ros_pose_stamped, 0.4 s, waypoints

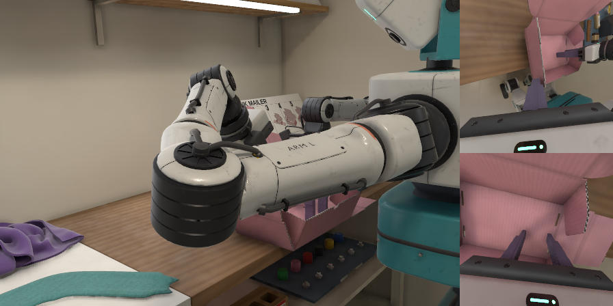R 359 -71 15, 1 0 -100, 6 -100 0, 56. L 310 185 134, -1 -54 -84, -1 -84 54, 0. Base. Camera -168 806 380, 67 -72 -20, -74 -67 -4
right_pose: {position: {x: 0.3591, y: -0.0712, z: 0.0148}, orientation: {x: -1.000, y: -0.028, z: -0.004, w: 0.000}}
right_gripper: {position: 0.0560}
left_pose: {position: {x: 0.3095, y: 0.1853, z: 0.1341}, orientation: {x: 0.959, y: -0.007, z: -0.002, w: 0.283}}
left_gripper: {position: 0.0000}
base: {forward: 0.0000, left: 0.0000, turn_left: 0.000}

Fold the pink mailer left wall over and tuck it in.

right_pose: {position: {x: 0.3584, y: -0.0719, z: 0.0018}, orientation: {x: -1.000, y: -0.029, z: -0.001, w: -0.001}}
left_pose: {position: {x: 0.3105, y: 0.1794, z: 0.1371}, orientation: {x: 0.959, y: -0.008, z: -0.003, w: 0.282}}
base: {forward: 0.0001, left: 0.0000, turn_left: 0.000}
